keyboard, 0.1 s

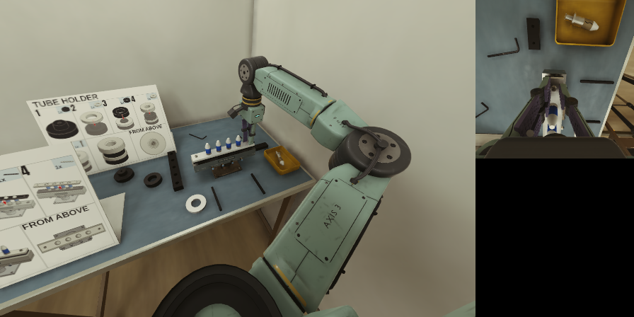R 46 373 516, 0 100 1, 43 1 -90, 15. Base. Head -16 43. Camera 493, 0 68 73, 100 0 0

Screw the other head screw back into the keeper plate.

> q13
